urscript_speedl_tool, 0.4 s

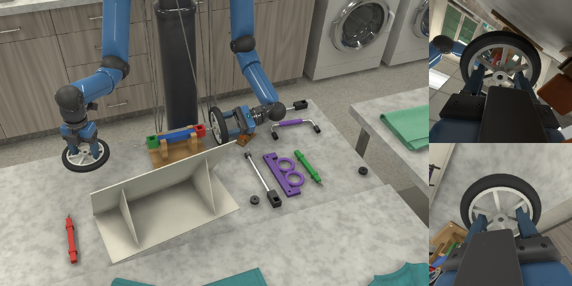R -413 944 966, 0 100 0, -98 0 18, 61. L 20 977 1138, -94 5 -33, 33 37 -87, 61. Base. Camera 1062, 0 68 73, 100 0 0

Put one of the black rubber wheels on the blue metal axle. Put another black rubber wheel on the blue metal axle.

speedl(in_tool([0.000, 0.000, 0.000, 0.00, 0.00, 0.00]), a=5) # right
rq_move(133) # right
speedl(in_tool([0.000, -0.001, 0.020, 0.03, -0.07, -0.01]), a=5) # left
rq_move(133) # left
set_base([0.000, 0.000, 0.000])
